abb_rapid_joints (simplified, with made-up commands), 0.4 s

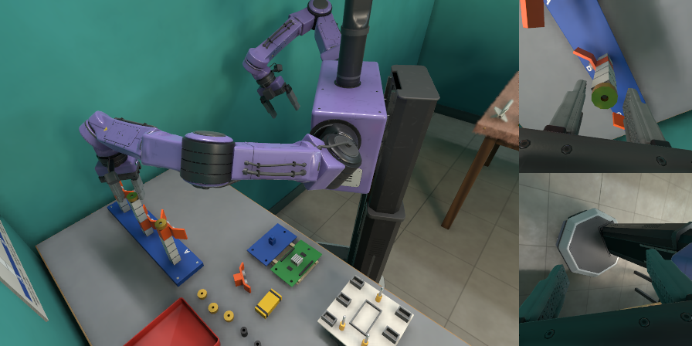R joints 151 59 36 136 -9 -108 10, 255 -222 192, -49 -1 -87, -86 16 48, 94. L joints 119 38 53 72 -33 -98 -16, 604 295 183, -1 1 -100, 94 34 0, 46. Torso joints 714. Base. Camera 86 804 758, 21 -74 -64, -97 -22 -6
T_ROB_R: MoveAbsJ [151.3,58.8,35.7,136.2,-9.4,-108.2,9.7], v10, fine, tool0;
T_ROB_R: g_MoveTo 94.0;
T_ROB_L: MoveAbsJ [119.0,37.7,52.5,71.6,-32.8,-97.6,-16.0], v10, fine, tool0;
T_ROB_L: g_MoveTo 46.2;
Set_torso [713.9];
Set_base [0.0,0.0,0.0];

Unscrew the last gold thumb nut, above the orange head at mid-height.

T_ROB_R: MoveAbsJ [151.2,58.6,35.8,136.1,-9.3,-108.2,9.7], v10, fine, tool0;
T_ROB_L: MoveAbsJ [118.1,38.4,57.7,66.5,-31.6,-105.3,-32.7], v80, fine, tool0;
